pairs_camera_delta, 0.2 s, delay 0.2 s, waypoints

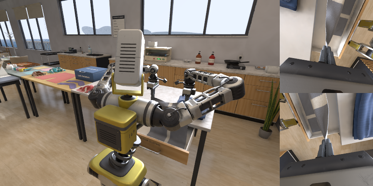R 314 73 958, 1 92 40, 50 -35 79, 2. L 98 26 1074, 1 92 40, -50 35 -79, 2. Base. Camera 1448, 1 -93 -37

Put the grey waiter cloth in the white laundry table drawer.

R: position x=+3 y=+4 z=+7 rotation rx=+0.6 ry=+0.1 rz=-0.3 grip=-2 | L: position x=+3 y=+3 z=+6 rotation rx=+0.4 ry=+0.2 rz=-0.5 grip=-2 | base forward=+0 left=+0 turn_left=+0.0
